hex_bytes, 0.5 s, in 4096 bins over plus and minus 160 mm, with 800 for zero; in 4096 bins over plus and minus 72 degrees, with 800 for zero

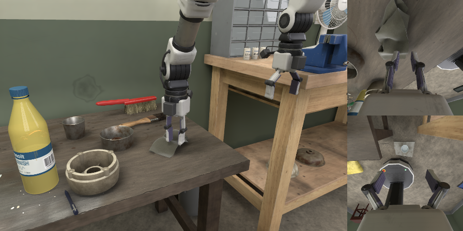R 337 209 693, 0 100 0, 90 0 44, 96. L 7 332 649, -1 100 0, 87 1 -49, 29. Camera 386, 0 37 93, 100 0 0

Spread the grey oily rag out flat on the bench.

8008008008008008000008048039C78077FD800CB4
